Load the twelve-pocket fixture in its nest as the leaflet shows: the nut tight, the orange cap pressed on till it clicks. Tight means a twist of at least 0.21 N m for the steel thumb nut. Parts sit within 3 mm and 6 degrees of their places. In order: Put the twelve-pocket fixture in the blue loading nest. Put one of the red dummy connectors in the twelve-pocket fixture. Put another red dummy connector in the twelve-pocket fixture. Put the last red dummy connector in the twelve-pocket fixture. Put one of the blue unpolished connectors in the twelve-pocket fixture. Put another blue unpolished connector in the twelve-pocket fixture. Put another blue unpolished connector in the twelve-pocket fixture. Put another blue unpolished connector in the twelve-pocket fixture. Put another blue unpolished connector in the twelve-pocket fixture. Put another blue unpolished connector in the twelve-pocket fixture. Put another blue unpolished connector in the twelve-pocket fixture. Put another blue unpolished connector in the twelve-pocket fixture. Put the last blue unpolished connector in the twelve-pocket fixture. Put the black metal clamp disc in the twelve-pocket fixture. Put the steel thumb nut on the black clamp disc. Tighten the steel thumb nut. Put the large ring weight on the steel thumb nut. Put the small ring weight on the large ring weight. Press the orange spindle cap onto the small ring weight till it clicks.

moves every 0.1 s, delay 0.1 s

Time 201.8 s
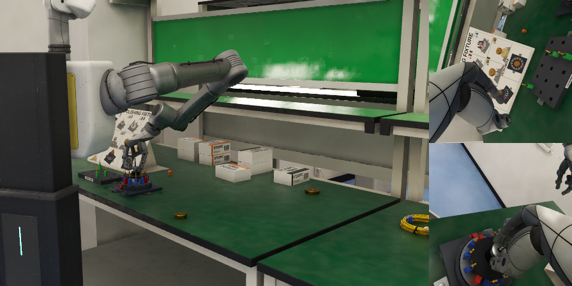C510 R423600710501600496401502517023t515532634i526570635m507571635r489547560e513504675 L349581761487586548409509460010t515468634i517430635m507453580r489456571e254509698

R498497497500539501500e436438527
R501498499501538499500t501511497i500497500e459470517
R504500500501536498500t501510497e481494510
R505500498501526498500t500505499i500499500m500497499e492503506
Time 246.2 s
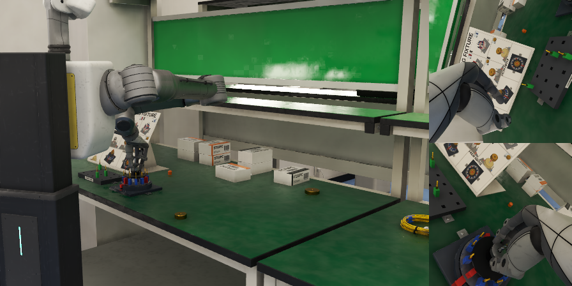C510 R425602710496600499542502591022t515531634i526569635m507570635r489546560e499527688 L349581761487586548409509460010t515468634i517430635m507453580r489456571e254509699

R498499499500547499500t500509498e451484527
R499499499500547499500t500509498e456481521
R499499499500547499500t500508498e462478517
R499499500499547499500t500508498e467477513
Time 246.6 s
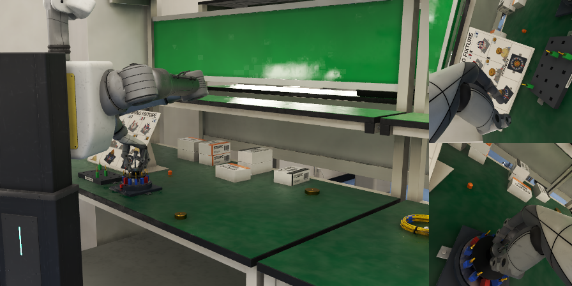C510 R425602710497600502590502543022t515531634i526570635m507570635r489546560e481524699 L349580761487586549409509460010t515468634i517430635m507453580r489456571e254509699

R499499500499547500500t500508498e473477508
R500499500500547500500t500508498e482482505
R500499500500547500500t500508498e488488503
R500499500500547500500t500509498
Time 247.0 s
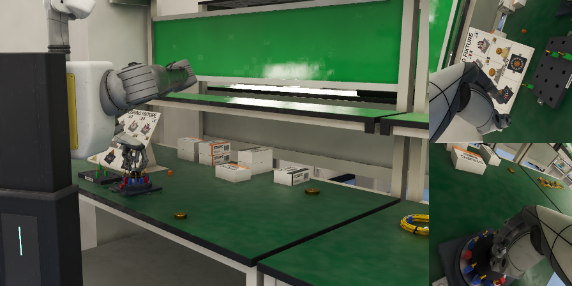C510 R425602709499600503599501484022t515531634i526569635m507570635r489546560e470515703 L349581761487586549409509460010t515468634i517430635m507453580r489456571e254509699

R500499500500547501500t500509498
R500500500500547501500t499508498
R501500499500547501500t499508498
R501499499500547501500t499508498
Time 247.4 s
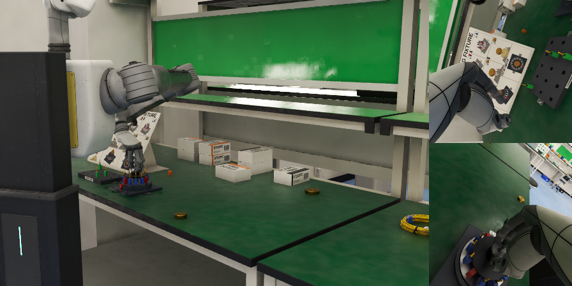C510 R424602709502600503565501424022t515531634i526570635m507570635r489546560e473518702 L349581761487586548409509460010t515468634i517430635m507453580r489456571e254508699

R500499499500547501500t499509498e529512488
R501500500500546500500t500509497m499495498e533515484
R501500499501546500500t500509497i499495498
R501500499501547501500t499508498
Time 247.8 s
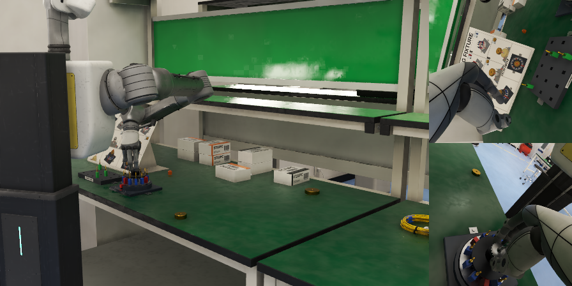C510 R423602709504600501502501400022t515531634i526569635m507570635r489546560e485524697 L349581760487586548409509460010t515468634i517430635m507453580r489456571e254508699

R501500498500547501500t499509498
R502499498500547501500t499509498m500496499
R502499498501547501500t499510498
R502500498501547501500t499510498
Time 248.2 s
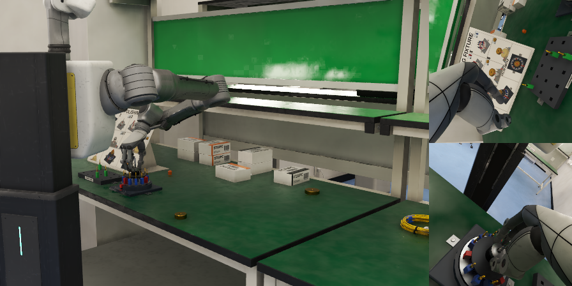C510 R423602709505600498431502427023t515530634i526569635m507569635r489546560e501528687 L349580761487587548409509460010t515468634i517430635m507453580r489456571e254508698

R502500498501547501500t499510498
R501500498501547501500t499510497
R500500498501542501500t499509498
R500499499501534501500t499509498
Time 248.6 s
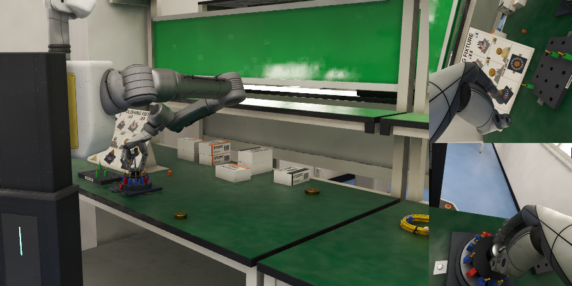C510 R423602710503600496401502487022t515531634i526568635m507570635r489546560e514525676 L349580760487586549409509460010t515468634i517430635m507453580r489456571e254508698

R500499499501522501500t500504499i499498500m500498499
R500499498501510501500t500501500i500499500m500501500
Rt500500499i500501500
Rt500500499m500501500
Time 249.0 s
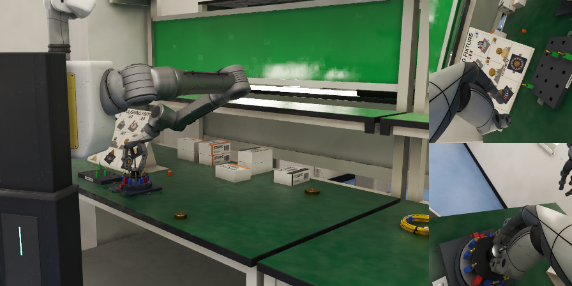C510 R423602710501600496401501514025t515529634i526569635m507571635r489546560e518519672 L349580761487586548409509460010t515468634i517430635m507453580r489456571e254508699

Ri500501500m500501500
Rt500499500i500502500m500502500
Rt499495501i500506500m500506500r500499501
Rt499493501i500507500m500506500r500498505
Rt499495501r500499507
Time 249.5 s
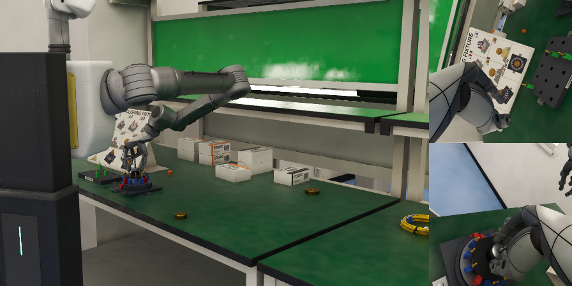C510 R423602710501600497401501514033t515526634i526574635m507576635r489546561e518519672 L349580761487586549409509460010t515468634i517430635m507453580r489456571e254508699

Rt500498500i500503501r500500507
Rr500499506
hold
hold
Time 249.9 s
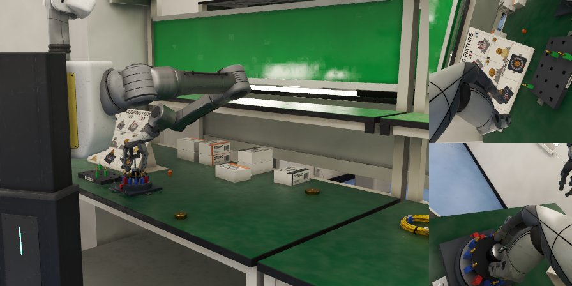C510 R423602710501600497401501514039t514523634i526578636m507578635r489544570e518519672 L349580760487586549409509460010t515468634i517430635m507453580r489456571e254508699

Rr500500501
Rr500500501
hold
R501499499500489500500
R501499499500472500500
R500500500500460500500
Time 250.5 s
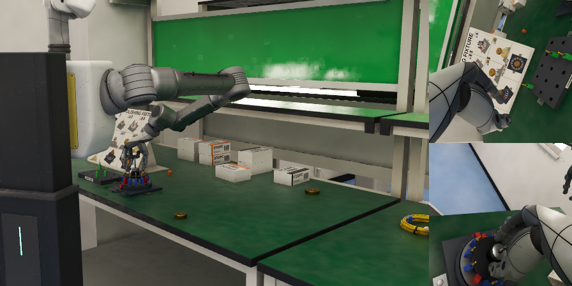C510 R423602710501600497400502503039t514523634i526578636m507578635r489544571e518521672 L349580760487586549409509460010t515468634i517430635m507453580r489456571e254508699

R500500500500456500500
R499499500500467500500
R499498500500484500500
hold
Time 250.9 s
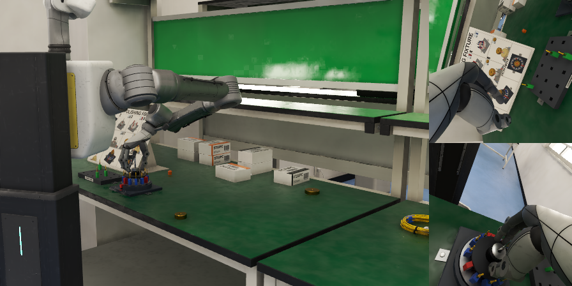C510 R423602709502600498412501453039t514523634i526578636m507578635r489544571e511528679 L349581761487587548409509460010t515468634i517430635m507453580r489456571e254508699

hold
R501500498
hold
hold
R501500499
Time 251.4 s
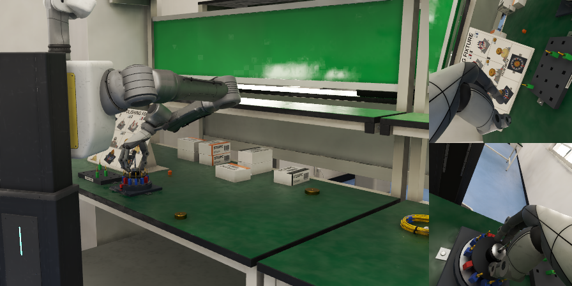C510 R423602709502600498412501452039t514523634i526578636m507578635r489544571e510528679 L349580761487586548409509460010t515468634i517430635m507453580r489456571e254508699

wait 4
Rt500502500i500497500m500498500
Rt501505500i500494500m500495500
Rt501505500i500493500m500495500
Rt501505500i500493500m500495500
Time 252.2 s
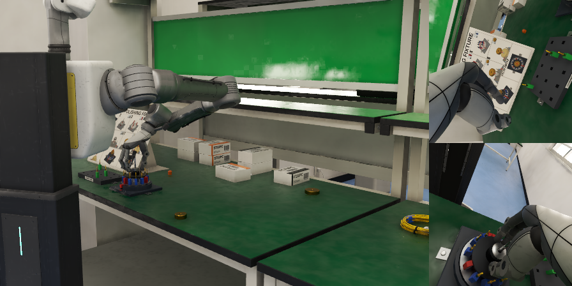C510 R423602709502600498412501452035t514525634i526575636m507576635r489544571e510528679 L349580761487586548409509460010t515468634i517430635m507453580r489456571e254508698

Rt501504500i500493500m500495500
Rt501504500i500493500m500495500
Rt500499500i499498499m500497500
Rt501516496i498490497m500493497r500500499
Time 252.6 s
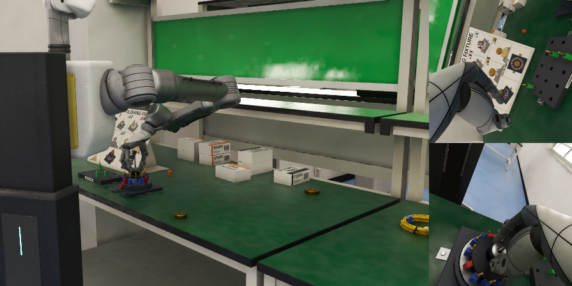C510 R423602709502600498412501452024t515529634i526568637m507570636r489544571e510528679 L349580760487586549409509460010t515468634i517430635m507453580r489456571e254508698

R501500499t503532488i497483493m499486493r500500497
Rt505543480i496476491m499480490
Rt505541480i496477490r500500497
Rt505542480i496476490m499479490r500500497
Rt505541480r500500497
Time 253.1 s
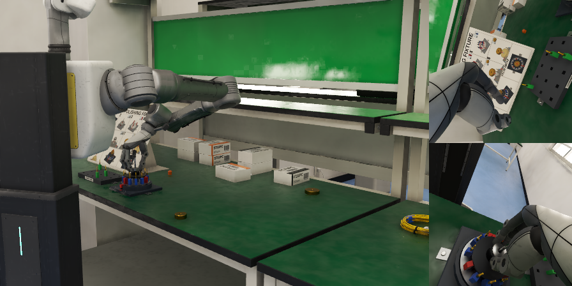C510 R423602709502600498412501452020t516532634i525567636m507569635r489544568e510528679 L349580760487586549409509460010t515468634i517430635m507453580r489456571e254508699

Rt505541480r500500497
R500499499500501499500t505541480r500501497
R500499499500509499500t505541480r500501497
R500499499500517500500t505541480r500501497
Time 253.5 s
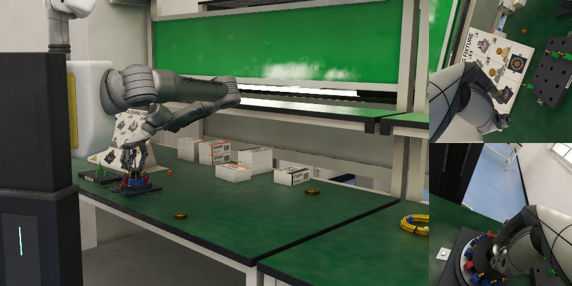C510 R423602709503600498412501452020t516532634i526567636m507569635r489544564e510528679 L349580760487586549409509460010t515468634i517430635m507453580r489456571e254508699

R501499499501520500500t505541480r500501498
R501499499501520500500t505541480r500501498
R501499500500513500500t504541480i496478491m499478489r500501499
R501499500500505500500t504541480r500501499
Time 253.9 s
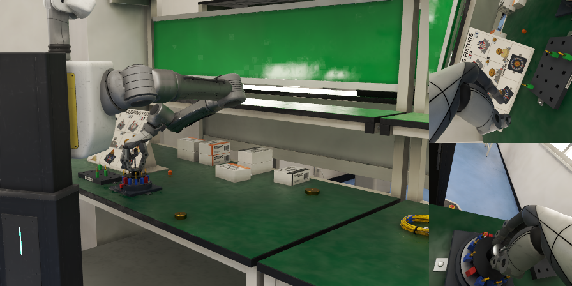C510 R423602709502600497403502477020t516532634i526566635m507570635r489545561e514526675 L349580760487586549409509460010t515468634i517430635m507453580r489456571e254508698

Rt504541480
Rt504541480
R501499500500502500500t504541480
R501499500500507500500t505541480i496479491m496477489
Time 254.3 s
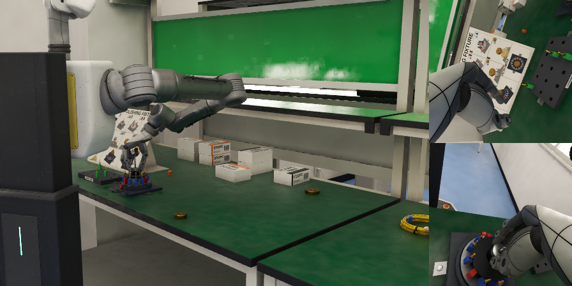C510 R423602709502600497402502481020t516532634i526566635m509570635r489546560e515526675 L349580761487586548409509460010t515468634i517430635m507453580r489456571e254508699

R501499500501512500500t505541480
R501499500501515500500t505541480
R500499499500515500500t504541480
R500499499500510500500t504540480
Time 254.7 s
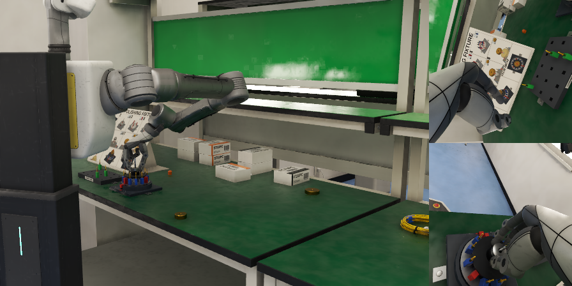C510 R423602710502600497400501495018t516533634i528565635m505569635r489546560e517524673 L349580760487586549409509460010t515468634i517430635m507453580r489456571e254508699

Rt504540480
R500499500t504541480
Rt504540481i494479491
R500499500500502500500t504540481
R500499500500506500500t504540481
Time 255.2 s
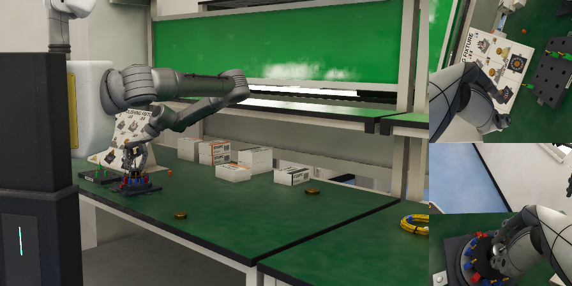C510 R423602710501600497400501503018t516533634i528565635m504569635r489546560e518523672 L349580760487586549409509460010t515468634i517430635m507453580r489456571e254508699

R500499501500511499500t504540481
R500499501501513499500t504541481
R501499501501513500500t504541481
R501499501500509500500t504541481
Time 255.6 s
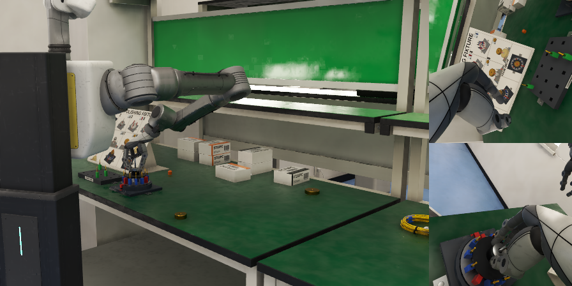C510 R423602710501600496401502513019t516532634i528565635m505569635r489546560e518519672 L349580760487586549409509460010t515468634i517430635m507453580r489456571e254508699

Rt504541481i494478491
Rt504541481
Rt504541481
Rt502532487i497483493m501483492
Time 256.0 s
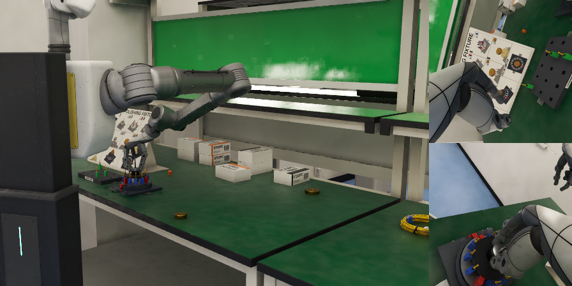C510 R423602710500600496402501522019t516532634i526566636m504569635r489546560e518518672 L349580760487586549409509460010t515468634i517430635m507453580r489456571e254508699

Rt500511497i499494498m501494498
Rt500499500i501500500m500501500
hold
Ri499500500m499501500
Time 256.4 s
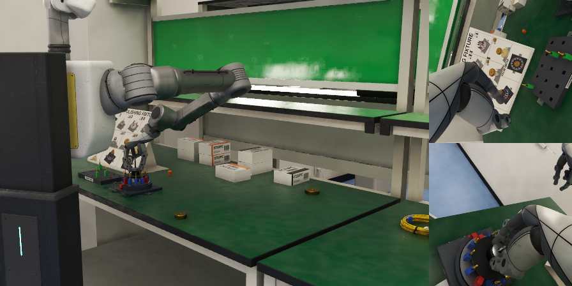C510 R423602710500600496403501522022t515530634i527568636m505570636r489546560e518517672 L349580760487586549409509460010t515468634i517430635m507453580r489456571e254508699

Rt500500499i499500500m500502500
Rt500498499i499502499m500504500
Rt499495500i499507499m501507500r500499503
R500500499t499492501i499511499m501509500r500499506
Rt499494501i499510499m502506500r500499506
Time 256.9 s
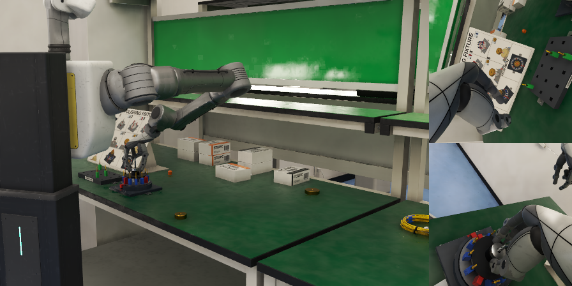C510 R423602710501600496403501523027t515528633i527571636m504573636r489546560e518517672 L349580761487586549409509460010t515468634i517430635m507453580r489456571e254508699

Rt500498500i500504500m501502500r500499506
Ri500499500m501499500r500499505
Rr500499504
hold
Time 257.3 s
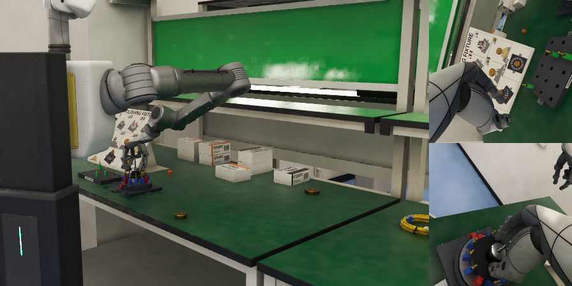C510 R423602710501600496403502523041t514523634i526580635m506580636r489544569e518517672 L349580761487586549409509460010t515468634i517430635m507453580r489456571e254508699

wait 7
R500498499
hold
hold
hold
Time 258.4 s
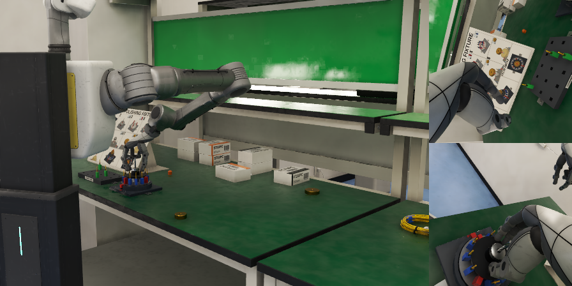C510 R423602711501600496403502523040t514523634i526579635m507579636r489544571e518517672 L349580760487586549409509460010t515468634i517430635m507453580r489456571e254508699

hold
R501500498m500498499
Rt501504501i500496501m500495500
Ri500496500m500495500
Rt501504500i500495500m500496500
Rt501505500i500494500m500495500
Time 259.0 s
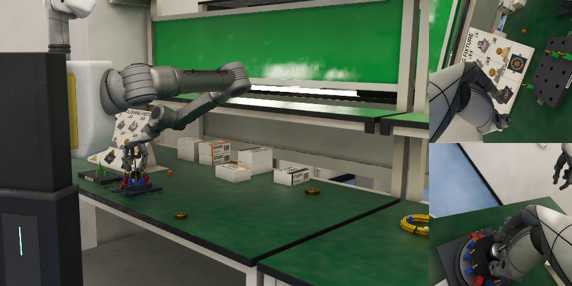C510 R423602710501600496403502523033t514526635i526576636m507575635r489544571e518517672 L349580760487586549409509460010t515468634i517430635m507453580r489456571e254508699

Rt501505500m500495500
Rt501504500i500495500m500495500
Rt500501500i500498500m500499500
Rt501516495i499491497m500493497r500500499
Rt504532487i497484494m499485493r500500497
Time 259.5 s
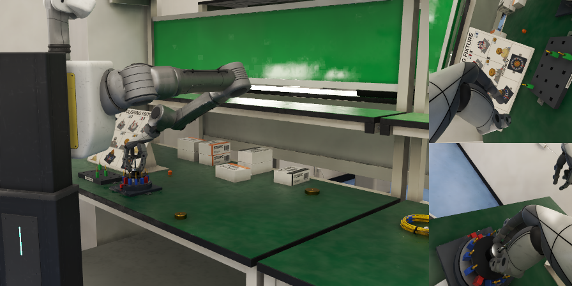C510 R423602710501600496403502523024t515530635i526570636m507570636r489544571e518517672 L349580761487586549409509460010t515468634i517430635m507453580r489456571e254508699

Rt505543479i496478491m499479490
Rt505541480r500500497
R500499499t505541480m499478489r500500497
Rt505541480i497478492r500500497
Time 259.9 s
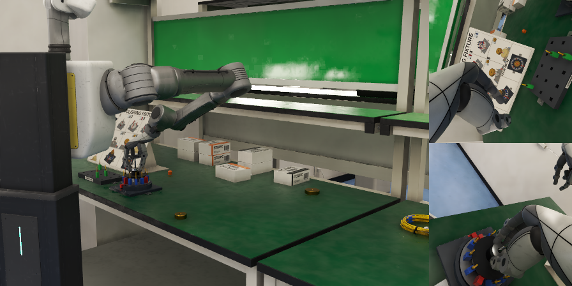C510 R423602710500600496403501522020t516532634i525569635m506570635r489544567e518517672 L349580760487586549409509460010t515468634i517430635m507453580r489456571e254508699

R500499500500502500500t505541480m500478489r500500497
R500498499500509500500t505541480r500501497e494484505
R500499499500517499500t504541480m502481490r500501497
R498499499500518499500t504541480i497477491m502480490r500501497
